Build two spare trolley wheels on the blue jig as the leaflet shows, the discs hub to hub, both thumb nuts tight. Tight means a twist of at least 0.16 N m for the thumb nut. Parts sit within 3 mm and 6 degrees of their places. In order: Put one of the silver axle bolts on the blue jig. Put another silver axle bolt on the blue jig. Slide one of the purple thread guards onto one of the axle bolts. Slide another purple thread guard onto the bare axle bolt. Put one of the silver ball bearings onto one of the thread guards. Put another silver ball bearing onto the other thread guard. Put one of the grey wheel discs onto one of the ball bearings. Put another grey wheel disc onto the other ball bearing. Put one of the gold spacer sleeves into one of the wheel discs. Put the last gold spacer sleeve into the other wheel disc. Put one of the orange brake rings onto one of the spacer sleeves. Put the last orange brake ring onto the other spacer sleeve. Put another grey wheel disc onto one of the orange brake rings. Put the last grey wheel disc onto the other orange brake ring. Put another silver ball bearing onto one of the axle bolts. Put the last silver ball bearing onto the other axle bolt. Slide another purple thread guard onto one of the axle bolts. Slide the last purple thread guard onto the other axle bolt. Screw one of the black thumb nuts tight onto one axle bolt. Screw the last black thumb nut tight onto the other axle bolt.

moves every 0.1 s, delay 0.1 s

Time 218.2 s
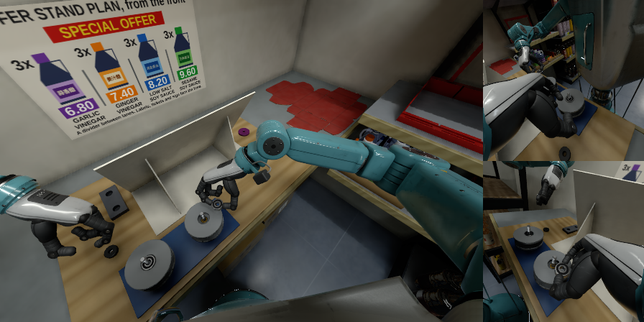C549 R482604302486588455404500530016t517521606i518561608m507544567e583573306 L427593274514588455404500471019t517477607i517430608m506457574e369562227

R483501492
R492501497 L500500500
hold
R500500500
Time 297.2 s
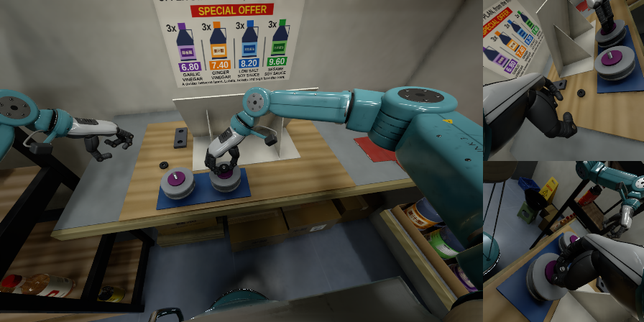C549 R488607335500600500403500477024t516528624i524566625m507568625e573548315 L408598342500600500435500424019t517477607i517430608m506457574e382570258

R500500500500538500500t500513496m499492497
R500501500500536500500t500514496i499494498e508486498
R500501500500536500500
R500501500500536501500
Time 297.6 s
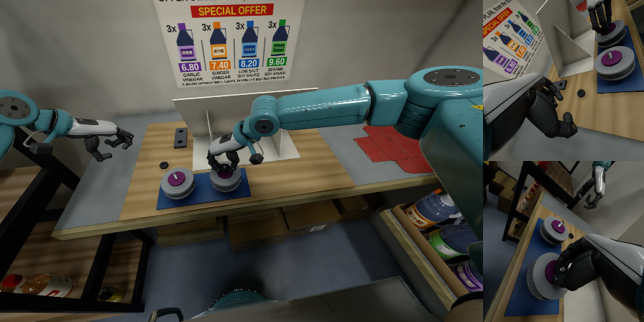C549 R488607335501600500405501532024t515528624i523566625m506568625e579540314 L408598342500600500435500424019t517477607i517430608m506457574e382570258

R500500500500539501500
R500500500500545500500
R499500501500551500500
R499500501500553500500e463508506
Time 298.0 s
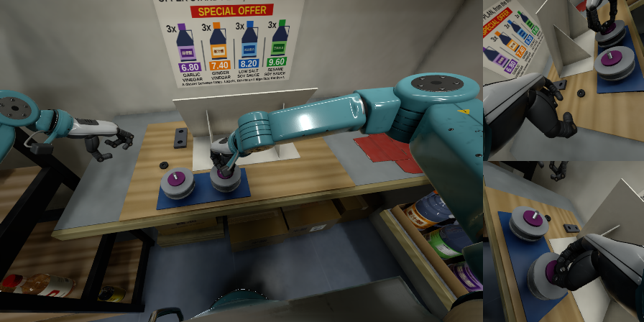C549 R488607335500600500448500586024t514528624i523565625m506568625e573544316 L408598342500600500435500424019t517477607i517430608m506457574e382570258

R500500501500553500500
R500500501500553499500
R500500500500554499500e453510498
R500501499500554499500e452506495
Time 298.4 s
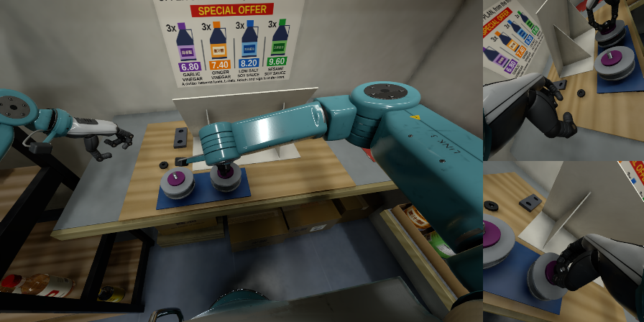C549 R487607336499600500523501597024t514527624i523565625m506568625e554548316 L408597342500600500435500424019t517477607i517430608m506457574e381569258

R500501499500553499500e453492493
R500500499500552499500e457489491
R500500500500553500500t501509498i500497499m500494498
R500500500500553500500t500502500i500499500m500499500e466505488
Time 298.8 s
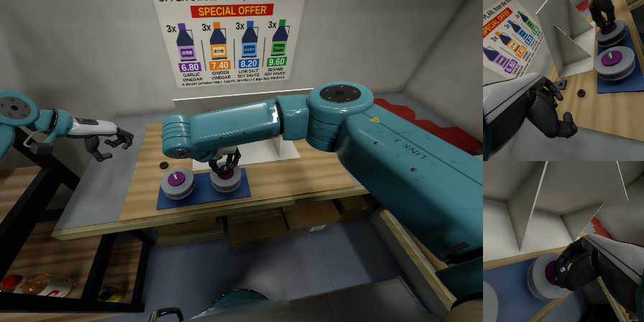C549 R488607336500600500579500561024t514527624i523565625m506568625e540546314 L408598342500600500435500424019t517477607i517430608m506457574e382570259

R500500500500546500500t500499500i500501500m500501500e471498489
R500500500501526500500t500499500i500502500m500502500
R500500500501509500500t500498500i500502500m500502500
R500500500500501500500t500498500i500503500m500502500
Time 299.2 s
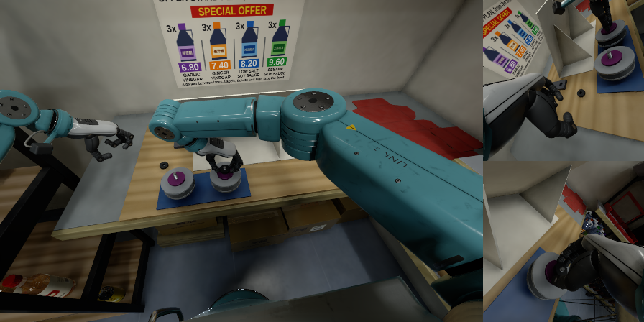C549 R488607336500600500599500512028t514525624i524567625m506569625e529547310 L408598342500600500435500424019t517477607i517430608m506457574e382570258

R500500500t500497500i499504500m500503500
Ri500503500
R500500500500493500500t501497500
R500500501500474500500i500501500
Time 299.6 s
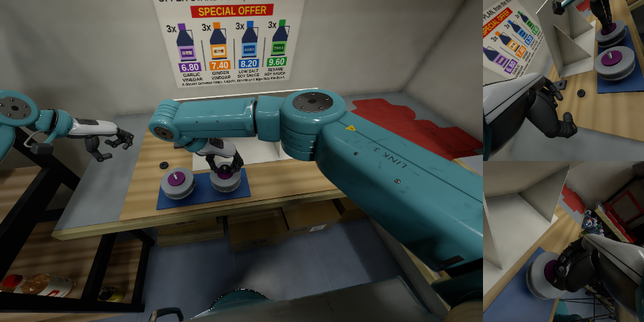C549 R487607335500600500599500513034t514523624i523571625m506572625e529547310 L408598342500600500435500424019t517477607i517430608m506457574e382570258

R501500501500456500500e526495511
R501500500500449500500i500501500e532488512
R500500500500448500500i500501501
R500500500500447500500e536481509
